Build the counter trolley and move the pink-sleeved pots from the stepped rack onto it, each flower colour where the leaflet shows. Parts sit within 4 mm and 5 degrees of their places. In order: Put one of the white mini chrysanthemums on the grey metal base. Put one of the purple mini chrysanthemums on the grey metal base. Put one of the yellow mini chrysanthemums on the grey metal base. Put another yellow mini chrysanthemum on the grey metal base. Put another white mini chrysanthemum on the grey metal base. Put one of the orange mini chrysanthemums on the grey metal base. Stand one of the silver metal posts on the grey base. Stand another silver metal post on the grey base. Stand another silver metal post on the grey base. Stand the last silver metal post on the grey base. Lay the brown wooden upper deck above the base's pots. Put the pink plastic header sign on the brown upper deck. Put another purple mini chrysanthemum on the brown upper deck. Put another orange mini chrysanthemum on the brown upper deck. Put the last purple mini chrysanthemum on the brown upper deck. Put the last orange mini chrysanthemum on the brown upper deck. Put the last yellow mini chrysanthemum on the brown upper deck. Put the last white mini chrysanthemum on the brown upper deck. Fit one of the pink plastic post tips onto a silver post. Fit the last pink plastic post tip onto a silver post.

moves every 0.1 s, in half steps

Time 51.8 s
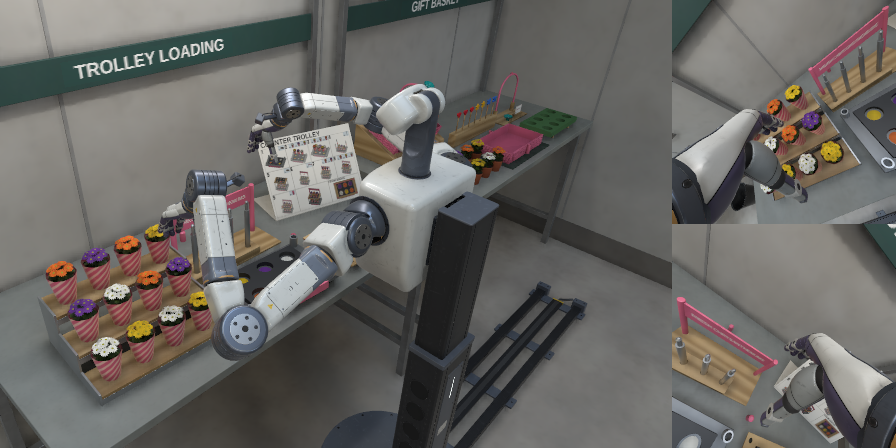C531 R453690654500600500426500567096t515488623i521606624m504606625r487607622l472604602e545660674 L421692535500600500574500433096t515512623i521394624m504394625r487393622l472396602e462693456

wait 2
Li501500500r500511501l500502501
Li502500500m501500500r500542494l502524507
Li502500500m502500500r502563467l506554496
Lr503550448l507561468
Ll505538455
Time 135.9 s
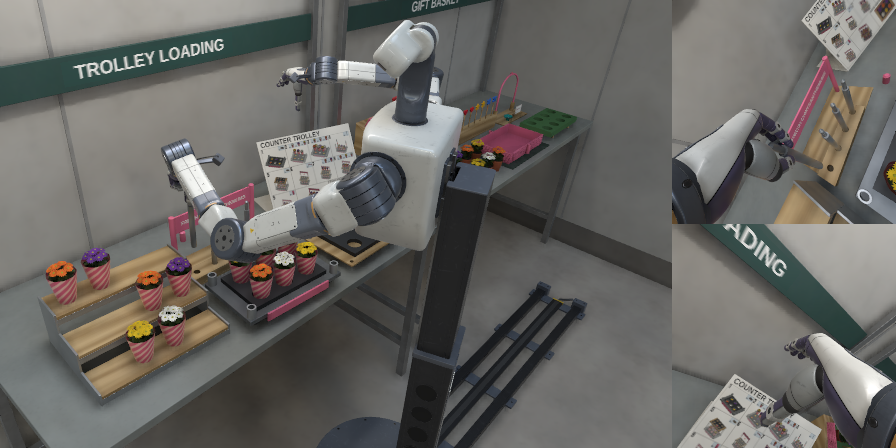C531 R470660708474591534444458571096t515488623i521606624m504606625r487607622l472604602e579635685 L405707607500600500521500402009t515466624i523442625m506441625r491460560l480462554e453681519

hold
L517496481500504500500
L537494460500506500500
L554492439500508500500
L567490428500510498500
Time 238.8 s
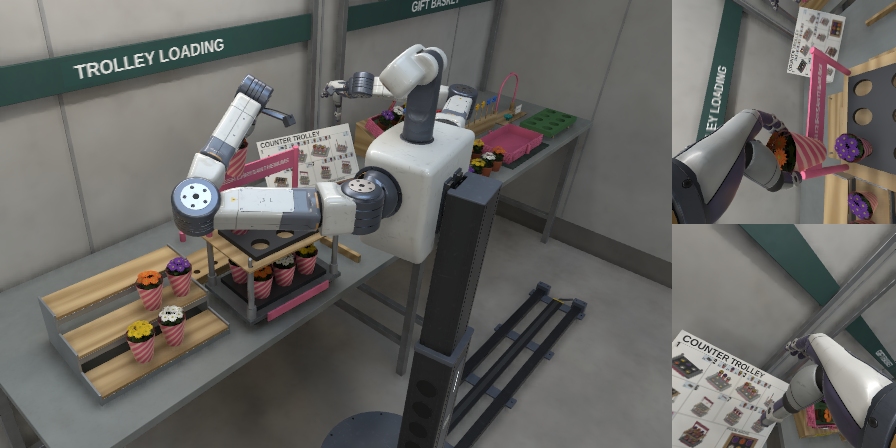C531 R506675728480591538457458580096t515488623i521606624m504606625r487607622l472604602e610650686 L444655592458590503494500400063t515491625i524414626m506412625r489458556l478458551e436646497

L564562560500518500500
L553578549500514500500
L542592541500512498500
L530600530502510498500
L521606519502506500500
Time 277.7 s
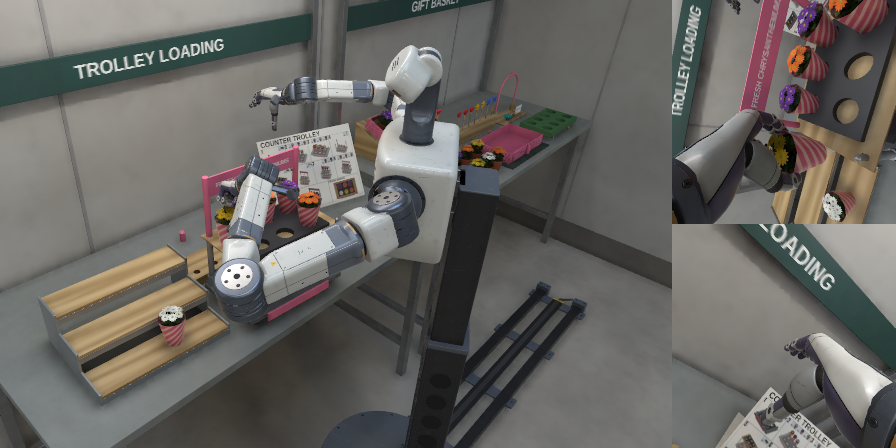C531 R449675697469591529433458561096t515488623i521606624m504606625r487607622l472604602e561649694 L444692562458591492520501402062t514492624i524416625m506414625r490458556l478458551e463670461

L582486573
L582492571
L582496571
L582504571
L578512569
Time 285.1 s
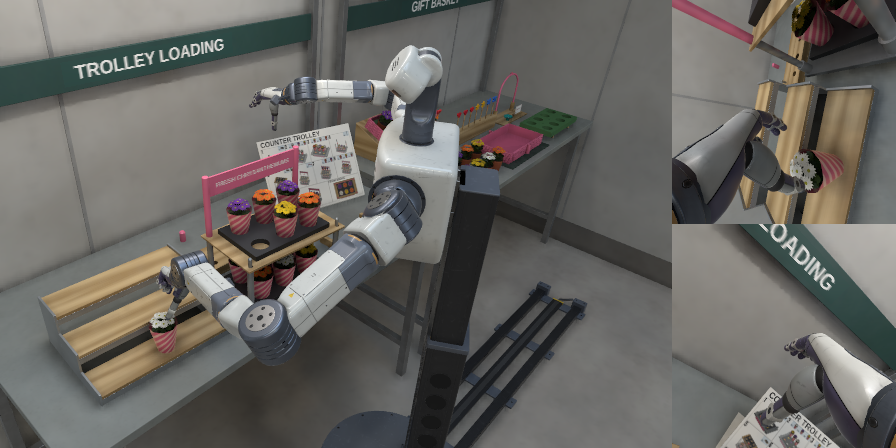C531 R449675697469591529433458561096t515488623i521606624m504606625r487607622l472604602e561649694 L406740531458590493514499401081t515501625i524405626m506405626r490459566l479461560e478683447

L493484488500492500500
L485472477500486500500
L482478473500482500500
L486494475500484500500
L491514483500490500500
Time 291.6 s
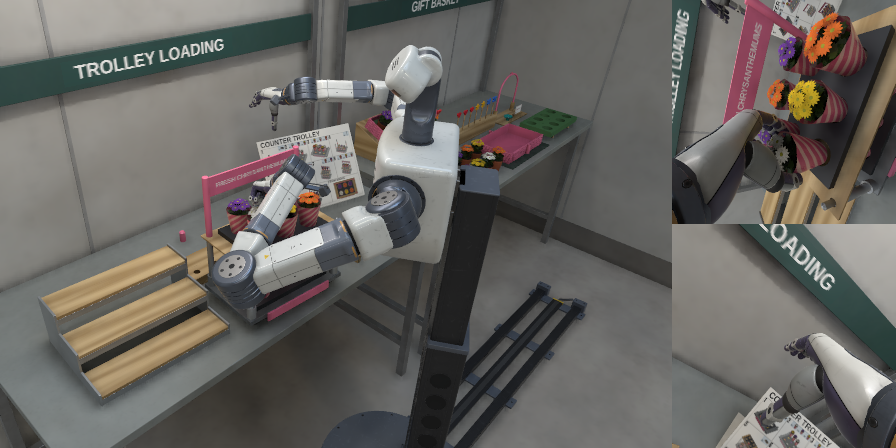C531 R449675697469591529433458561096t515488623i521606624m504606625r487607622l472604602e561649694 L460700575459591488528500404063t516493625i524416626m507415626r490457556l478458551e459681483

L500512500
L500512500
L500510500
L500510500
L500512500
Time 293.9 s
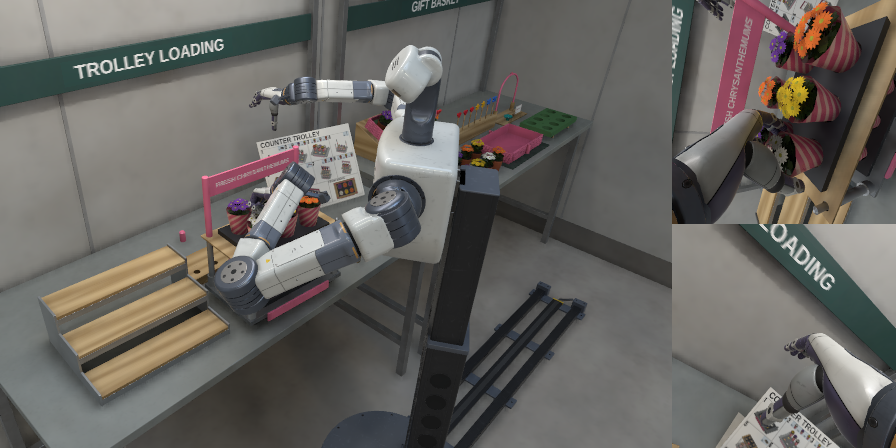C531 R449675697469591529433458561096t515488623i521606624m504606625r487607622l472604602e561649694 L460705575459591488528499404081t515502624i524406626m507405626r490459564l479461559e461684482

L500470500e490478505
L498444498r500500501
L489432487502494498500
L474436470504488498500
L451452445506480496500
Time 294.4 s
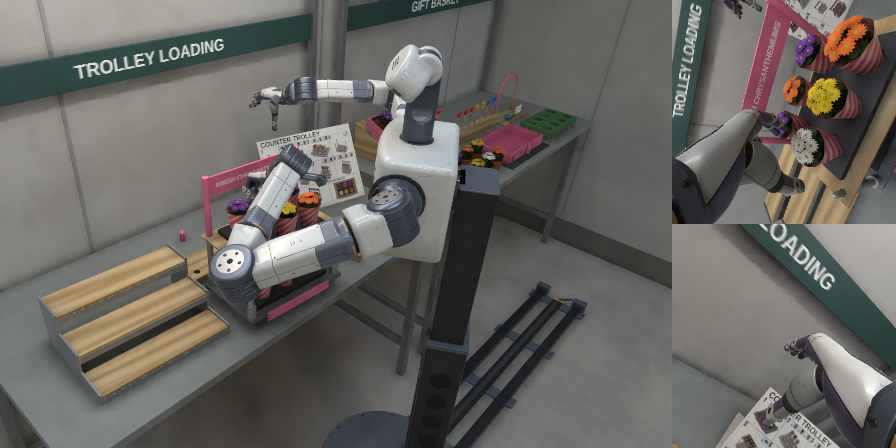C531 R450675698469591528433458561096t515488623i521606624m504606625r487607622l472604602e561649694 L458692572460591488532501405081t515502624i524406626m507405626r490459565l478461560e458676482

L437470424506474496500
L429488413508468495500
L429500411508468495500
L429510409508468497500
L431514410508468497500
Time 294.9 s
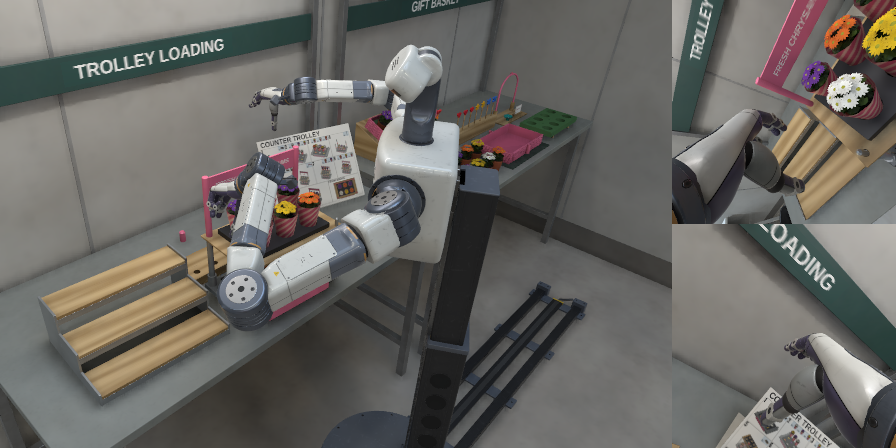C531 R449675697469591529433458561096t515488623i521606624m504606625r487607622l472604602e561649694 L438689547469594485558506419081t515502624i524406626m507405626r490459565l478461560e465675460

L435518410508468497500
L436520408508468497500e546490431
L438524406508468497500
L440526406508468495500
L442526406508468495500
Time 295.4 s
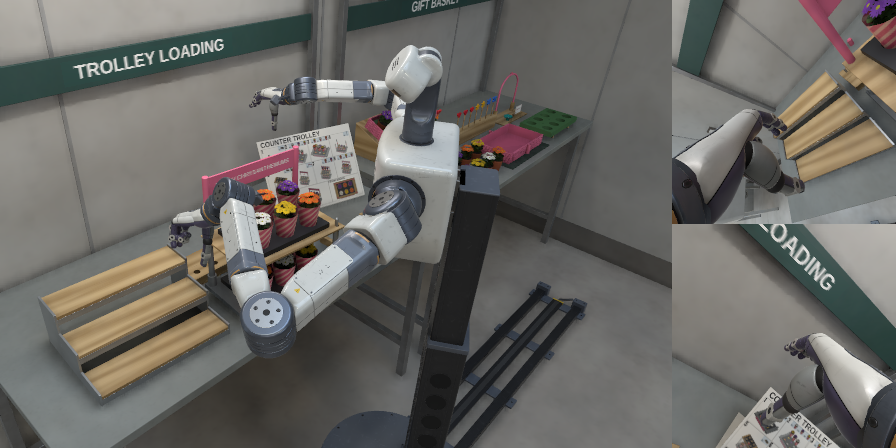C531 R449675697469591529433458561096t515488623i521606624m504606625r487607622l472604602e561649694 L422695523478596484580508440081t515502624i524406626m507405626r490459565l478461560e478674442

L446528406508470497500
L448530403508468497500
L450530405508468497500
L450530403508470497500
L452532401506470496500
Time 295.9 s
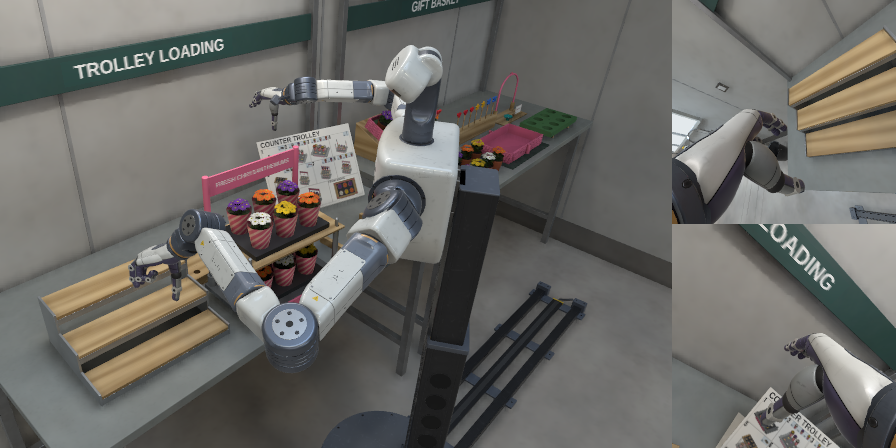C531 R450675697469591529433458561096t515488623i521606624m504606625r487607622l472604602e561649694 L410703500486598487593508463081t515502624i524406626m507405626r490459565l478461560e489672432

L454532401508468497500
L456534401508468497500e521490483
L458536399508470497500e519490485
L460534401506470496500e511490491
L462536399508470497500e508498495
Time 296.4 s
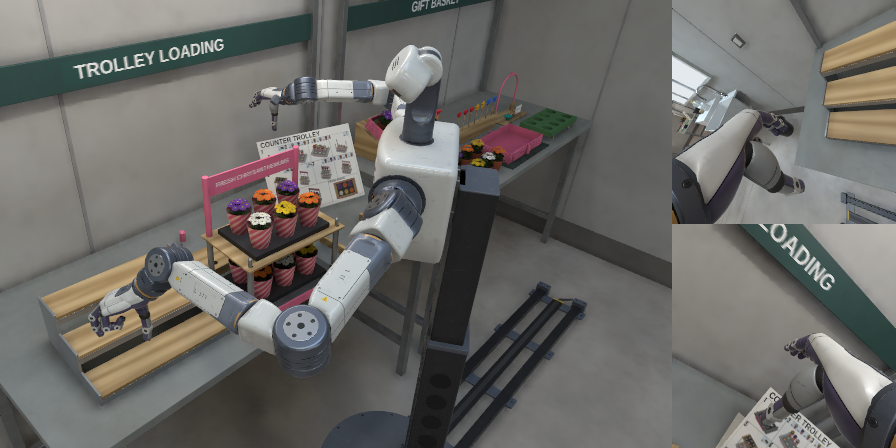C531 R450675697469591529433458561096t515488623i521606624m504606625r487607622l472604602e561649694 L397713471494599491600505494081t515502624i524406626m507405626r490459565l478461560e494669428

L464536398508470497500e504504498
L466536396506470496500e502506500
L468536398506470496500e496506504
L470536402506470496500
L474534410506472496500
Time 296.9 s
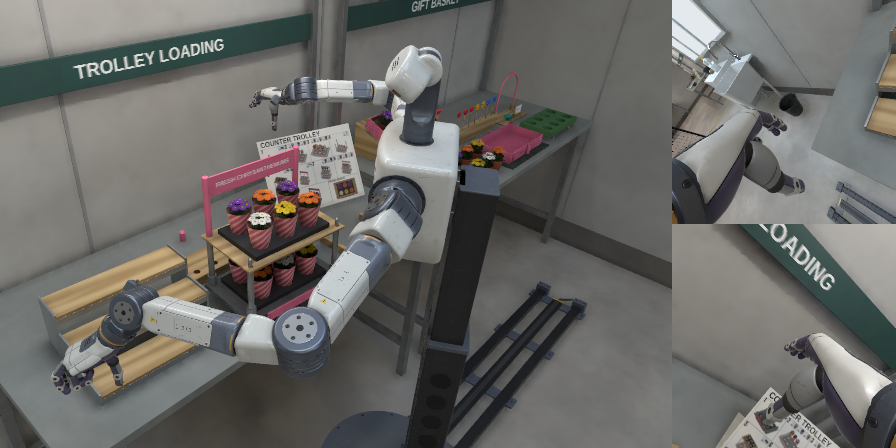C531 R449675697469591529433458561096t515488623i521606624m504606625r487607622l472604602e561649694 L389722444500600498598501522081t515502624i524406626m507405626r490459565l478461560e494671428

L481526427506478498500
L487518447504486500500
L494510476500492500500
hold
hold
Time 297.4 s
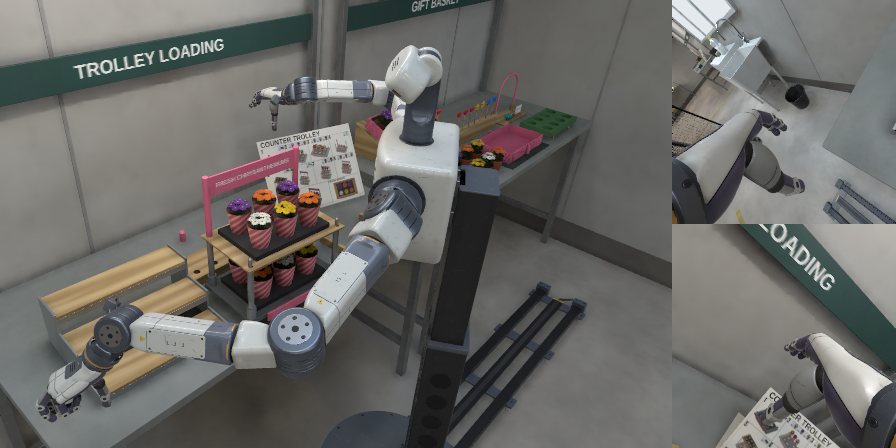C531 R449675697469591529433458561096t515488623i521606624m504606625r487607622l472604602e561649694 L386726435501600500595499531081t515502624i524406626m507405626r490459565l478461560e491673430

hold
hold
B501501496
B502502489
B502504481
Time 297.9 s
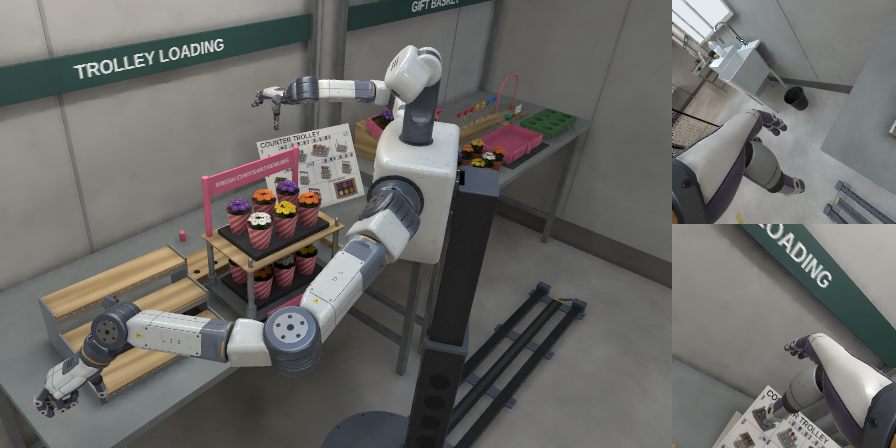C531 R451675699469591529434458562096t515488623i521606624m504606625r487607622l472604602e563649693 L384726437500600500595500530081t515502624i524406626m507405626r490459565l478461560e489673431

B503506474
B504508467
B505509460
L500500498 B506511454
B505513448
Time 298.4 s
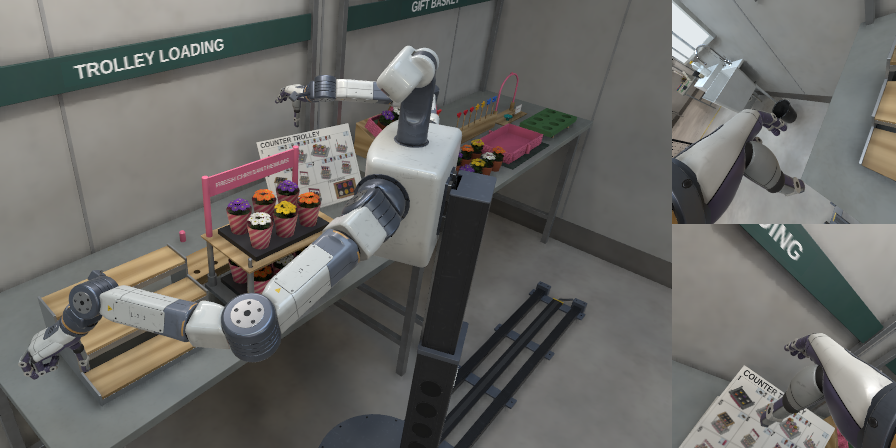C531 R472675710474591533444458571096t515488623i521606624m504606625r487607622l472604602e579649689 L365726462501600500599499515081t515502624i524406626m507405626r490459565l478461560e471673439

B506515442
B506517437
B505520433
B505521429
B505523426
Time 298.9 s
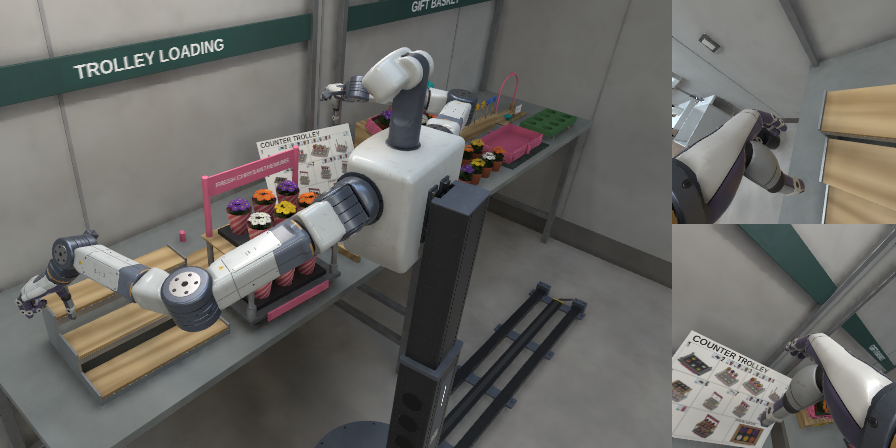C531 R509675719483590539464457583096t515488623i521606624m504606625r487607622l472604602e606649672 L343726506501600500599499489081t515502624i524406626m507405626r490459565l478461560e440673456

B503524423
B502526420
B500526419
B498526418
B497526418
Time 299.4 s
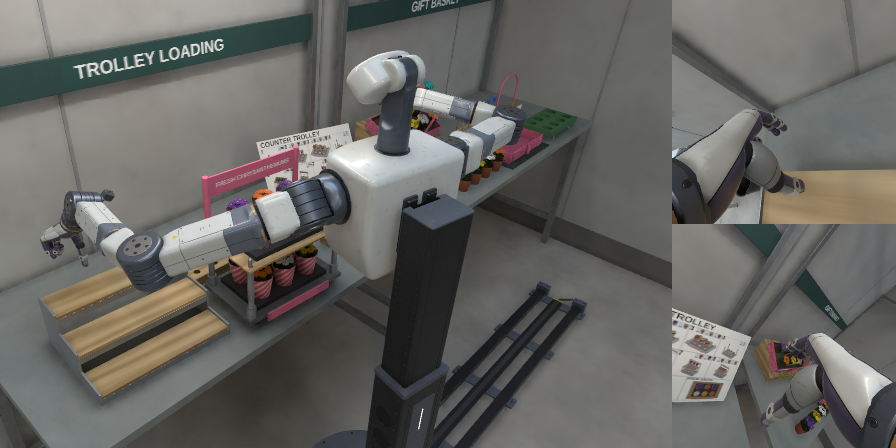C531 R553675715495591542488457590096t515488623i521606624m504606625r487607622l472604602e635649640 L334726556501600499593499462081t515502624i524406626m507405626r490459565l478461560e412673485

B496526418
B494525418
B492524421
B491523423
B491520426
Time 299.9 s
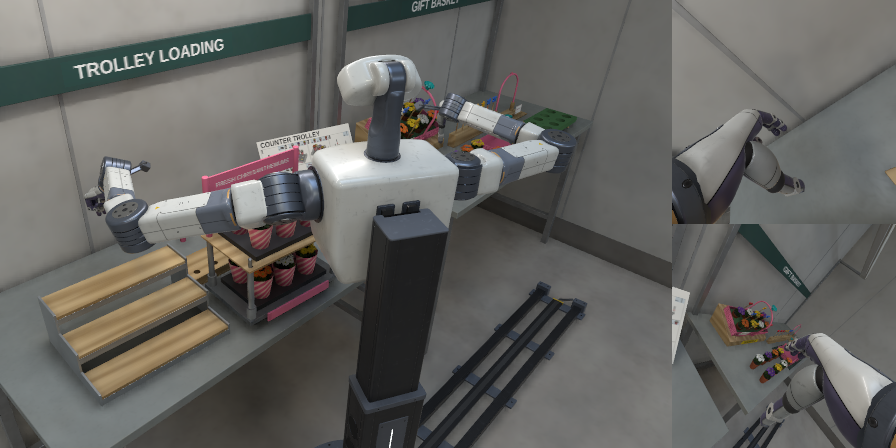C531 R604675691509591542518457589096t515488623i521606624m504606625r487607622l472604602e656649597 L346726613500600499575499434081t515502624i524406626m507405626r490459565l478461560e395673517

B491518431
B490516434
B490514439
B491513444
B491511450
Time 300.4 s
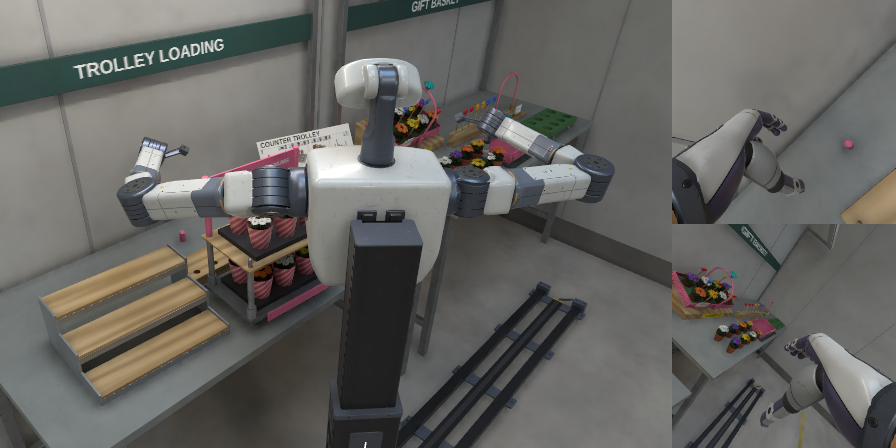C531 R634675665517591539537458583096t515488623i521606624m504606625r487607622l472604602e665649558 L365726645500600499559499419081t515502624i524406626m507405626r490459565l478461560e393673544

B492508456
B493507463
B494505470
B496504477
B498503483
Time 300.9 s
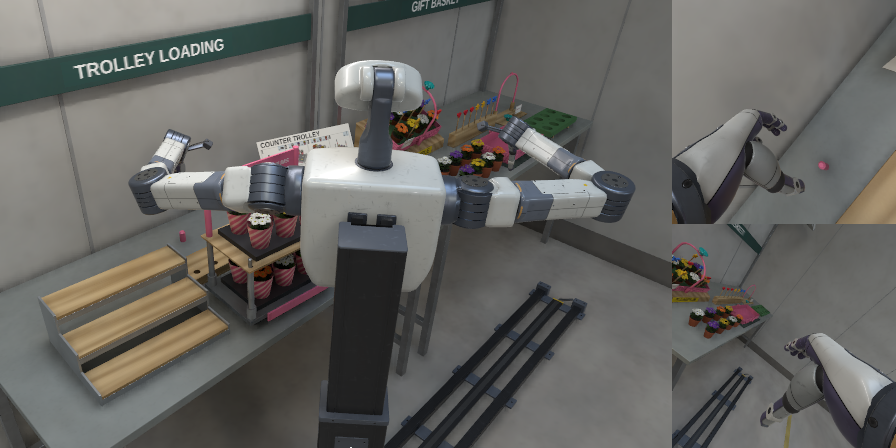C531 R652675645523591536548458576096t515488623i521606624m504606625r487607622l472604602e667649535 L382725663500600499547500412081t515502624i524406626m507405626r490459565l478461560e395673558

B498501491
hold
hold
hold
hold
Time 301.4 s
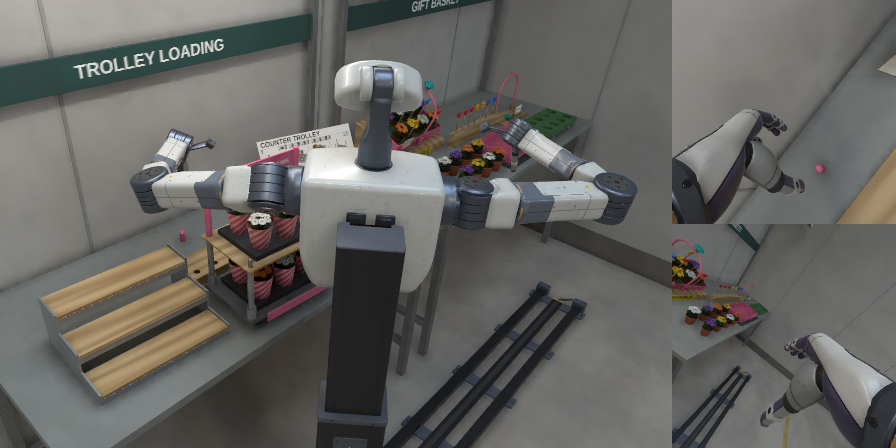C531 R653675644523591536549458576096t515488623i521606624m504606625r487607622l472604602e667649533 L383726664500600499546500411081t515502624i524406626m507405626r490459565l478461560e396673560

L494520496t500490500i500509500m500510500
L489544491t500488500i500510500m500512500
L489574491500498500500t500489500i500509500m500512500
L492592494t500490500i500510500m500512500
L496602496t500490500i500510500m500511500
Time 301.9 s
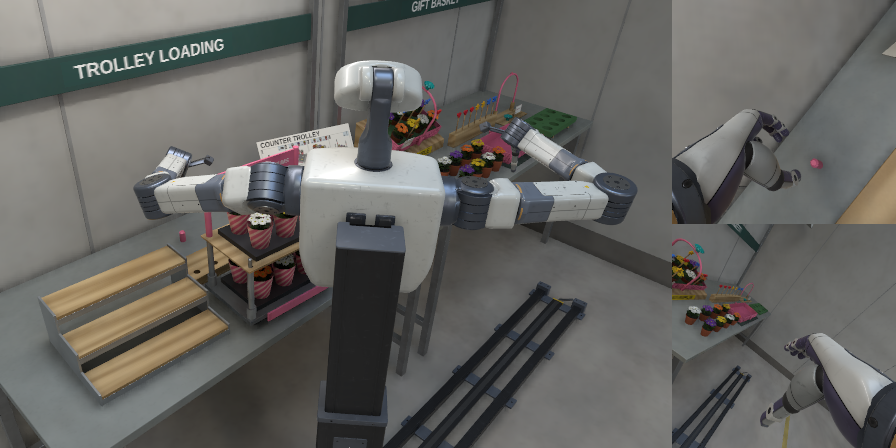C531 R653675644523591536549458576096t515488623i521606624m504606625r487607622l472604602e667649533 L381742662500600499547499412051t515487625i524420626m507422626r490459565l478461560e397677559

L498600500t500490500i500510500m500506500
L500578500t500498500m500503500
L500556498t500497500
L500526500i500503499m500503499
L500510500t500492499i499504499m500505499r500500498l501500498
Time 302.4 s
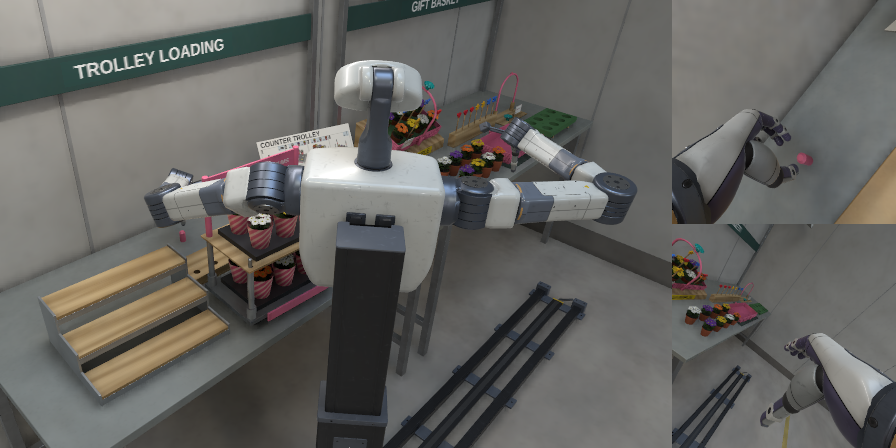C531 R653675644523591535549458576096t515488623i521606624m504606625r487607622l472604602e667649533 L381758662500600499547499412036t515479625i524429625m506428625r490459565l478461560e402685562

Lt500499500i500499500m499500500r500500501l501500500
Li500498500m500498500
L500502500l500500501
L500518500
L500536498
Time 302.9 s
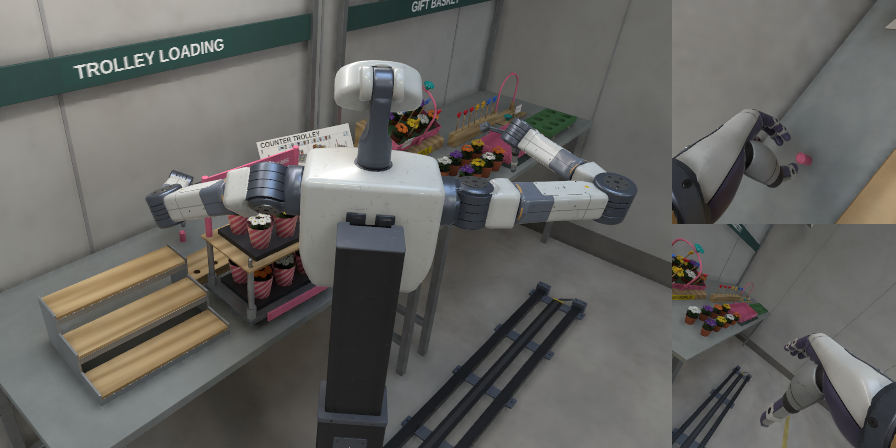C531 R653675644523591536549458576096t515488623i521606624m504606625r487607622l472604602e667649533 L381760662500600499547500412036t515479625i524428625m506427625r490459566l479461560e403686563

L500550498
L500554500
L500550500
L500538500
L500520500
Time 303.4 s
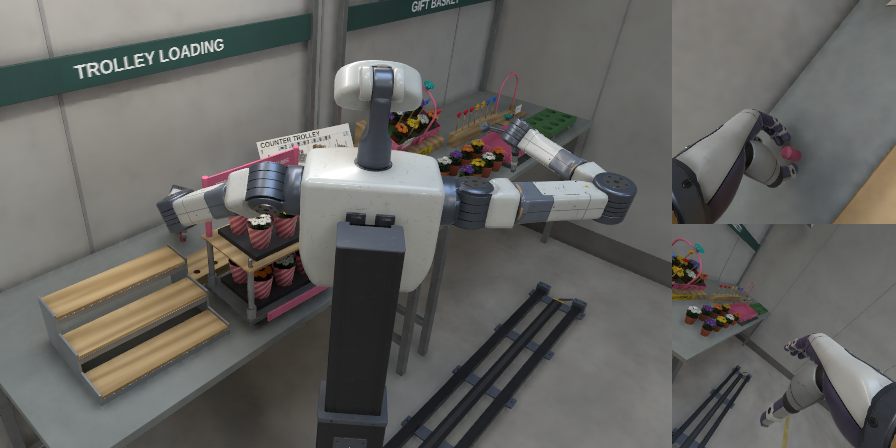C531 R653675644523591535549458576096t515488623i521606624m504606625r487607622l472604602e667649533 L381772662500600499547499412036t515479625i524428625m506427625r490459566l479461560e408692566

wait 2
L500500500
Lt500493500i500505500m500505500
Lt500487500i500511500m500511500
Lt500487500i500511500m500511500
Lt500498499i500503500m500502500
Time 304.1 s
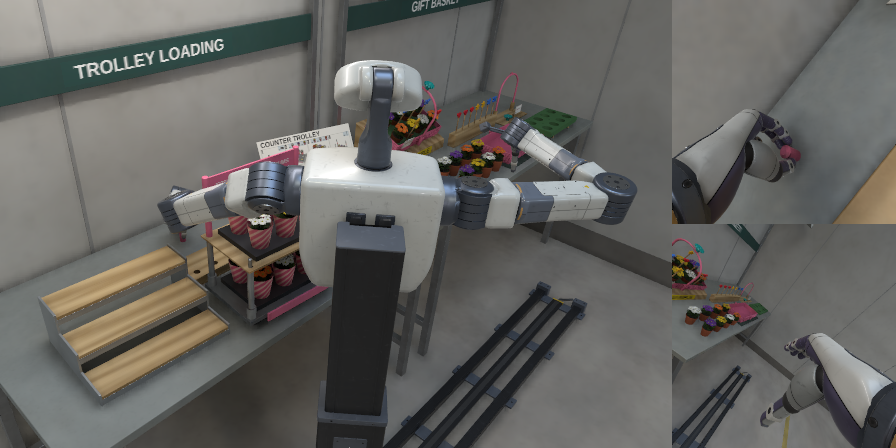C531 R653675644523591536549458576096t515488623i521606624m504606625r487607622l472604602e667649533 L381773662500600499547500412016t515468625i524437625m506437625r490459566l479461560e409692566

Lt501495498i500502499m500502499r500500499l500500499
Lt501491497i499503499m500503498r500500497l501500497
Lt501489497i499505499m500505498
Lt500494499i499503499m500503499r500500497l501500497
Lt500495499r500500497l501500497
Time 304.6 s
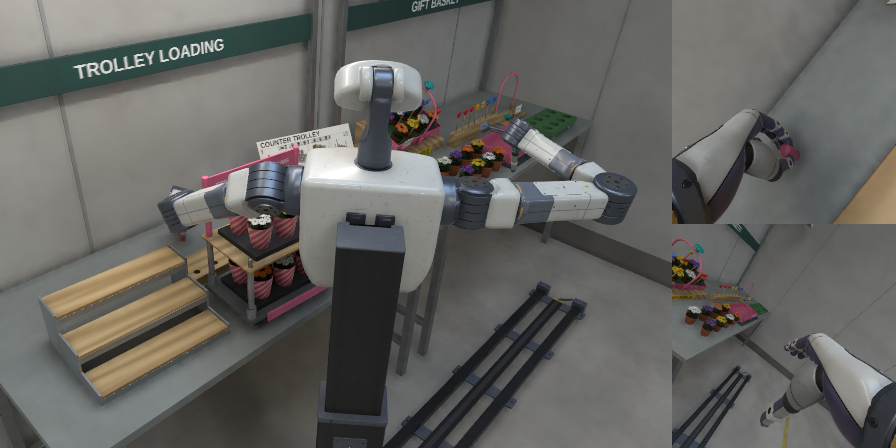C531 R653675644523591536549458576096t515488623i521606624m504606625r487607622l472604602e667649533 L381773662500600499547500412013t515466624i524438625m507437624r490460563l479461557e409692566

hold
Lr500500497l500500498
L500496500
L500472500r500499497l500499498
L500444500e469468482
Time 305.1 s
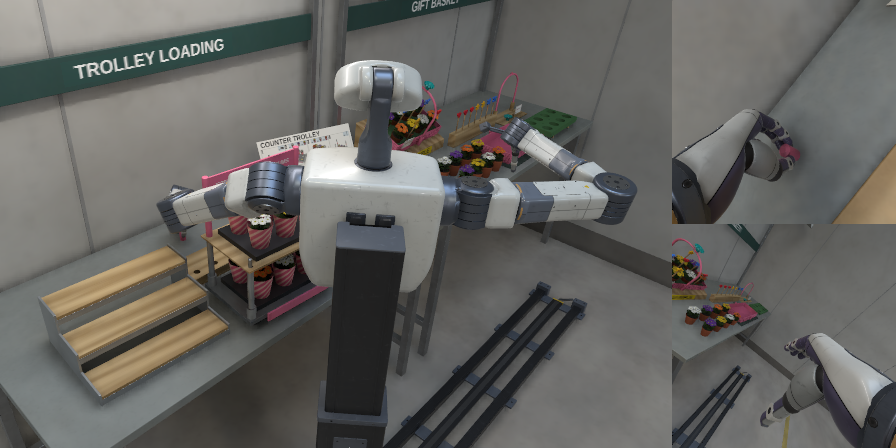C531 R653675644523591535549458576096t515488623i521606624m504606625r487607622l472604602e667649533 L381770662500600499547500412014t515466624i523438625m507437625r490460559l479461554e408691566

L504414502
L510396503t500494498r500499498l500499499
L516390505t500493498i500504499l500499499
L520388507t501491497m499504499l500499499
L525392510r500499499l500499499
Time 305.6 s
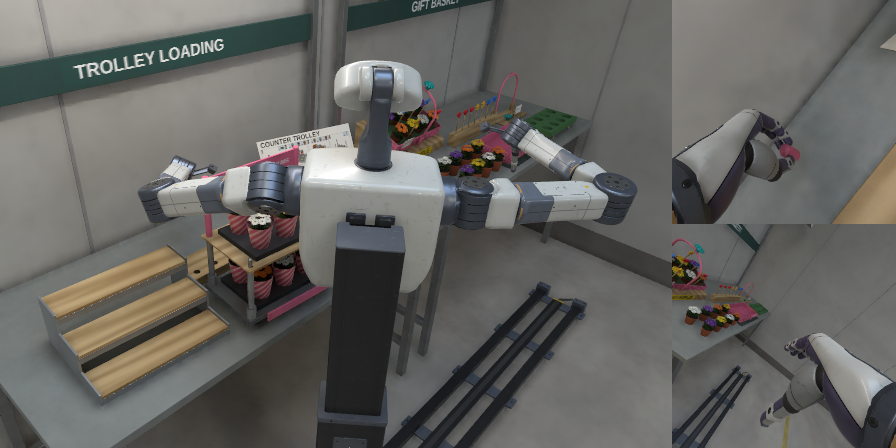C531 R653675644523591536549458576096t515488623i521606624m504606625r487607622l472604602e667649533 L384744663500600500547500412013t515466624i524438625m506437625r490458557l478459552e399680560

L527392510i499505499
L531394512
L533392512
L537394512
L539396514e503470522
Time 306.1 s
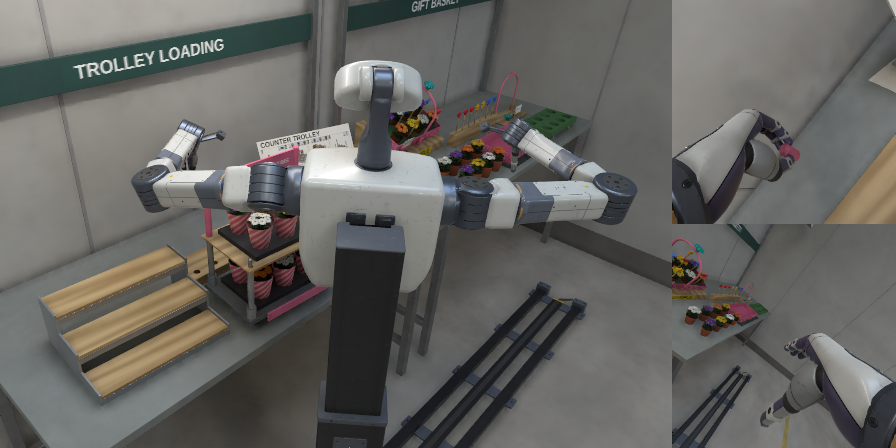C531 R653675644523591536549458576096t515488623i521606624m504606625r487607622l472604602e667649533 L392716666500600500547500412012t515465623i524438625m506438625r490458556l478458551e396672561

L543396517500502500500
L543396517t500493499
L545400515t500495499i499504499m501503499
L547398517
L549400517i499503499
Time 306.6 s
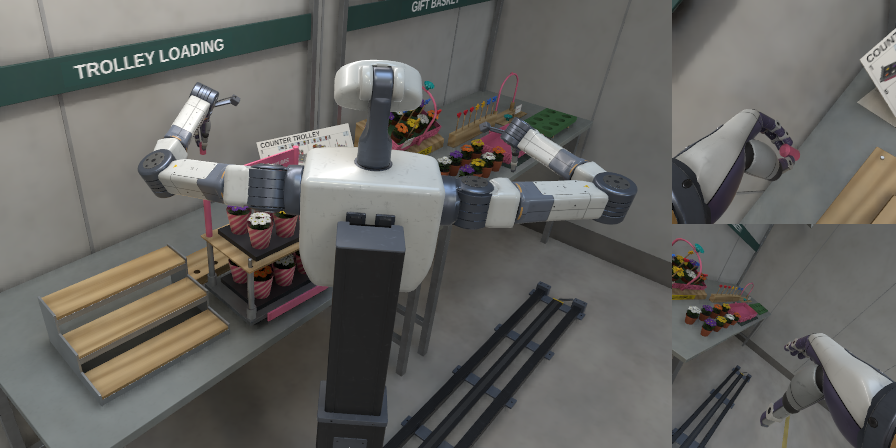C531 R653675644523591535549458576096t515488623i521606624m504606625r487607622l472604602e667649533 L404688670500600500546500411013t515466624i524438625m506438625r490458556l478458551e400666571

L549402517
L549406517
L547412517498502500500
L537430514
L527450510
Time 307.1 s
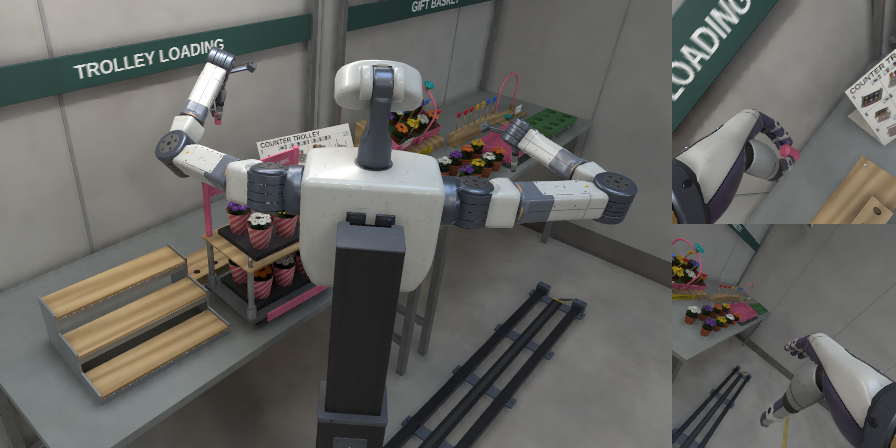C531 R653675644523591535549458576096t515488623i521606624m504606625r487607622l472604602e667649533 L416665674500600499545499411013t515466624i523438625m507438625r490458556l478458551e408658583

L514474505t501493498
hold
Lr499499500
L500502500t501492498i500504499
hold
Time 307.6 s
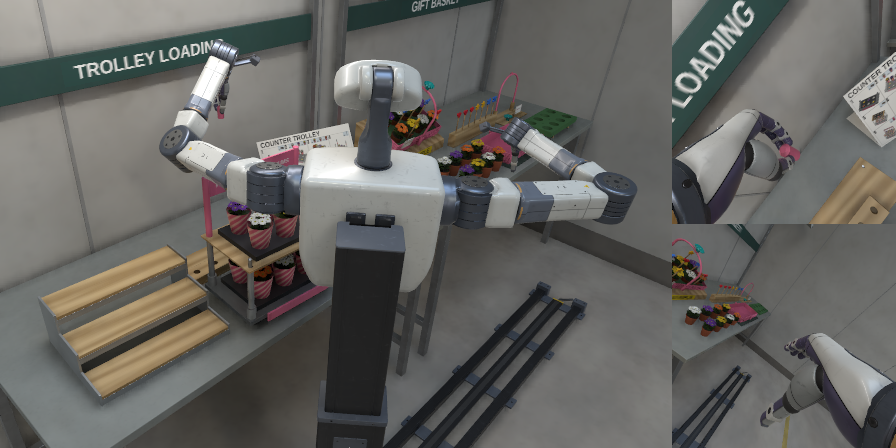C531 R653675644523591536549458576096t515488623i521606624m504606625r487607622l472604602e667649533 L418661675500600499545499411013t515466624i524438625m507438625r490457556l478458551e410656585

Li499504499
L502500500m499504499
hold
Lt501492497i499505498
hold
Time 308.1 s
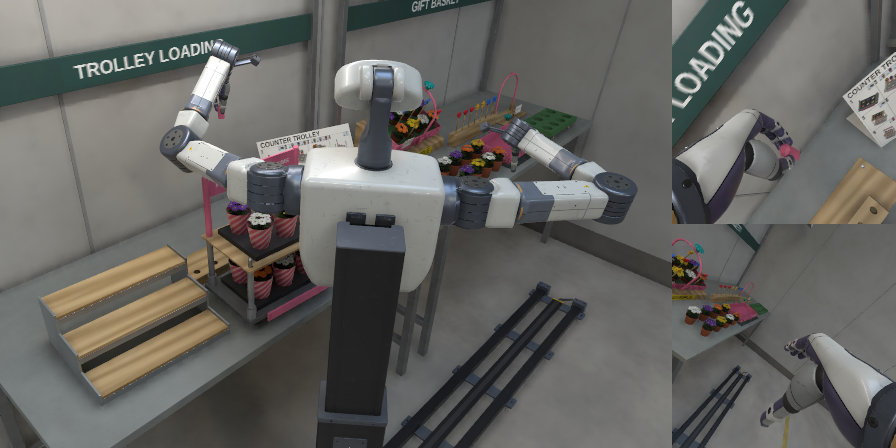C531 R653675644523591536549458576096t515488623i521606624m504606625r487607622l472604602e667649533 L418662675500600499545499411013t515466624i523438625m506438625r490457556l478458551e410656585

hold
Lt501494498i500504499
Li500503500m500503499 B501499502
Lt500494499 B503497506
Li499503499 B507495513
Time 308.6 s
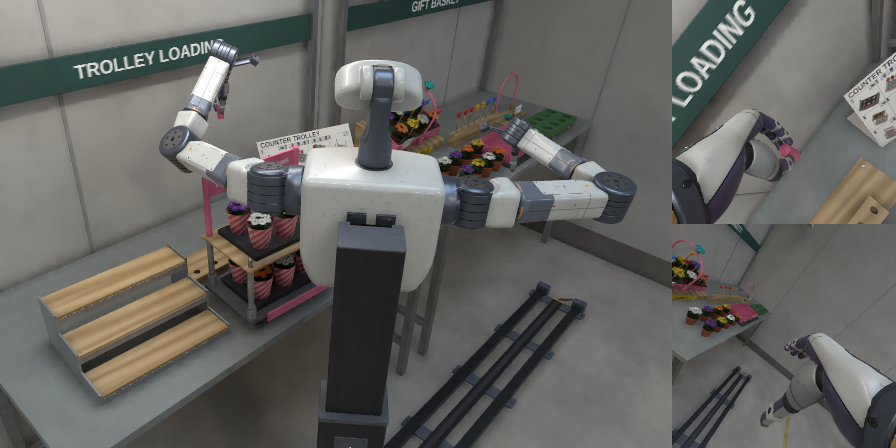C531 R652675645523591536548457576096t515488623i521606624m504606625r487607622l472604602e667649534 L418661674500600499546499411013t515466624i524438625m506438625r490457556l478458551e410656585

B511491520
Lt500493498i499504499 B515487526
B519484532
B522480539
B525476545
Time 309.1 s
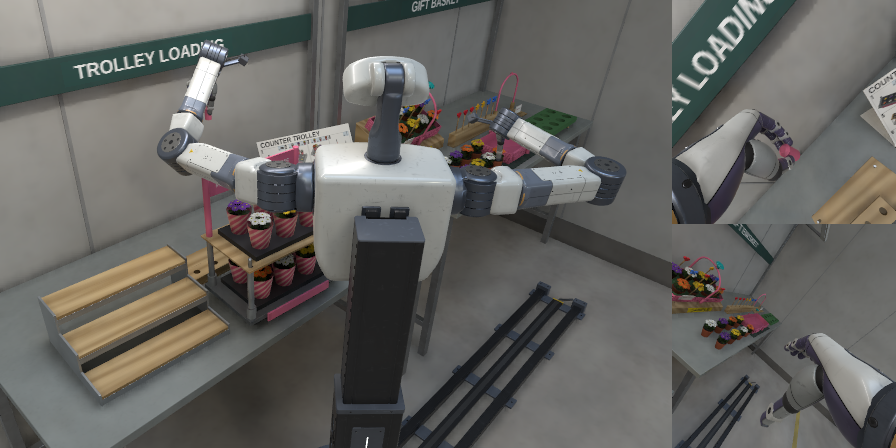C531 R644675667519591538540458581096t515488623i521606624m504606625r487607622l472604602e671649558 L407661670500600499555499417013t514466624i524438625m506438625r490457556l478458551e410656581

B527472550
B530467556
B532462560
B532457563
B533451568
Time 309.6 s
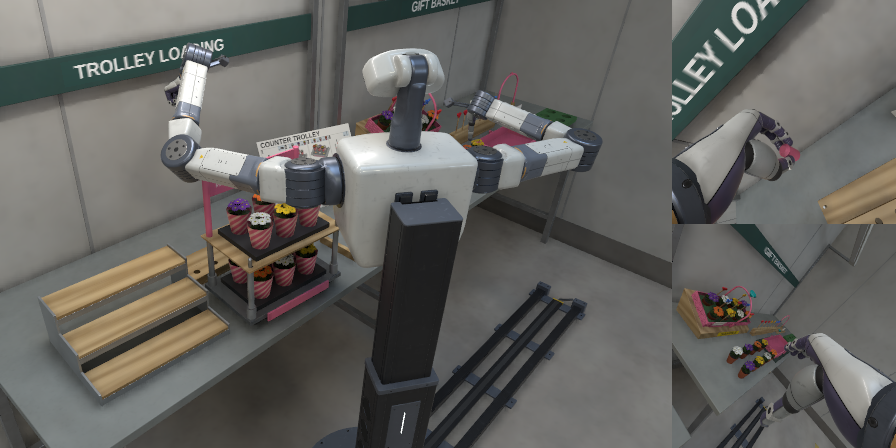C531 R625675706510591541521458588096t515488623i521606624m504606625r487607622l472604602e675649606 L394662658500600499572499431013t514466624i524438625m506438625r490457556l478458551e415656571

L504500502 B533447571
B532442574
B529438576
B526435577
B523433577
